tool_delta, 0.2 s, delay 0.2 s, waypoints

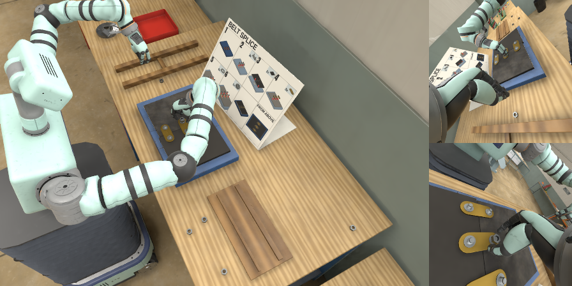R -120 974 757, 0 100 0, -95 0 30, 19, tips 13 17 105, 13 61 106, 6 37 62. L -276 884 966, -1 100 0, -78 -1 63, 0, tips 11 -40 102, 18 -37 104, 3 -41 105. Base. Camera 1887, 0 83 55, 100 0 0

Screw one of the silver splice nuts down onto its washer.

R500500500500500500488t500508500i500490500m500500500 L500499499500500499500t504493497i499504498m501505497 B500500500
